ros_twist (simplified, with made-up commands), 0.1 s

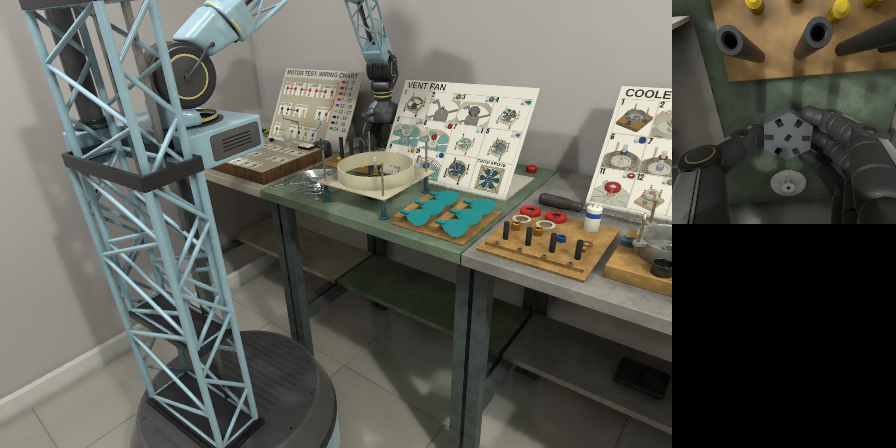R 761 -75 824, -1 0 -100, 20 98 0, 54, tips 0 -35 175, 30 30 177, 0 43 178, -30 31 177. Camera -541 -923 1322, 68 58 -45, 61 -79 -8

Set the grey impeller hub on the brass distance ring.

twist: {linear: {x: 0.002, y: 0.000, z: 0.022}, angular: {x: 0.00, y: 0.00, z: 0.00}}
gripper: {position: 0.040}
thumb: {thumb_x: 0.000, thumb_y: -0.030, thumb_z: 0.004}
index: {index_x: 0.000, index_y: 0.013, index_z: 0.003}
middle: {middle_x: 0.000, middle_y: 0.014, middle_z: 0.002}
ring: {ring_x: 0.000, ring_y: 0.016, ring_z: -0.001}
